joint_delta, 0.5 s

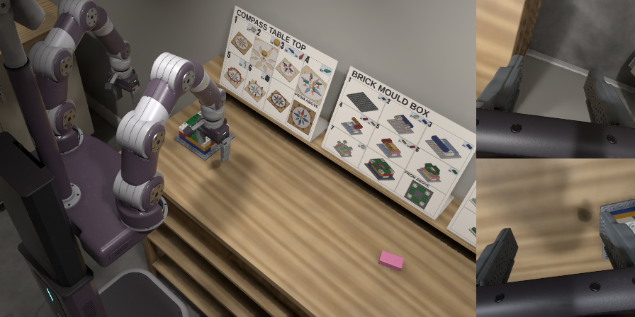R joints -13 14 34 99 1 32 13, 410 -103 174, 1 1 -100, 0 100 1, 94. L joints 21 18 38 97 1 27 -10, 392 313 130, 0 -1 -100, -20 98 -1, 70. Torso joints 808. Base. Camera -408 -943 1448, 49 44 -75, 68 -73 2

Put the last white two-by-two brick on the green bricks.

R682431531590495452349500 L500500500500499499502500 B500500500
